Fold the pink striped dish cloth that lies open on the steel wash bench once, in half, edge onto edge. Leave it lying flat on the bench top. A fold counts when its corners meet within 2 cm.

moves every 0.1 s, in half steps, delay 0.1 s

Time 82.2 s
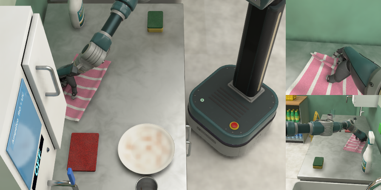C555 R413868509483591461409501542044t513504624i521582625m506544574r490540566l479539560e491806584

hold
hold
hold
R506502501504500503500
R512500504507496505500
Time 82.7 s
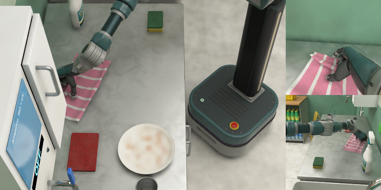C555 R413868509483591461409501542044t513505625i521583625m506544574r490540566l479539560e491806584

R517496507513492506500
R524496514517488507500
R530498518519488509500
R539498526519488509500t497498500
R504498501500500500500
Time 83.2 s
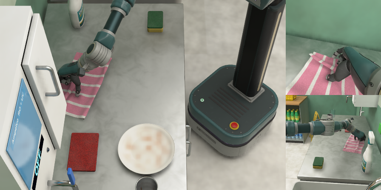C555 R417867512481594470407492535044t514505625i521583625m506544574r490540566l479539560e489804588

hold
Rt498499500
hold
hold
R504500501
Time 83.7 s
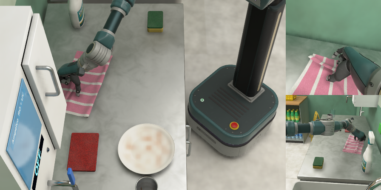C555 R416867511482593469407494536045t511503625i521583625m506544574r490540566l479539560e489803589

Rt499499500
hold
hold
hold
R508500503502500502500
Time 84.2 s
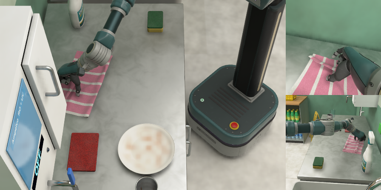C555 R416867511482593469407494536046t511503625i521583625m506544574r490540566l479539560e489803588

R511500508504498503500
R520500513508496503500
R527500520509494505500
R537498526513490506500t498498500
R544498533517488507500t497497500
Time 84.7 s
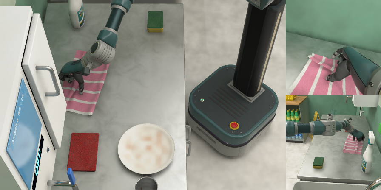C555 R420867514481594472406490533046t513503625i521583625m506544574r490540566l479539560e487802592

R551500536519486509500t497496500
R555500538521486509500
R553502538521486509500
R549502535519488507500
R542504530517490507500
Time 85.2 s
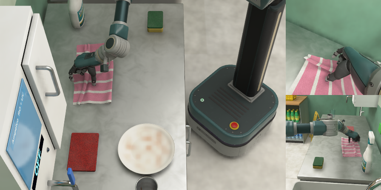C555 R432866523477596485404480520048t514500626i521583625m506544574r490540566l479539560e483797602

R535504523513492506500
R528504518511494506500
R520504515508496503500
R515504510506496503500
hold
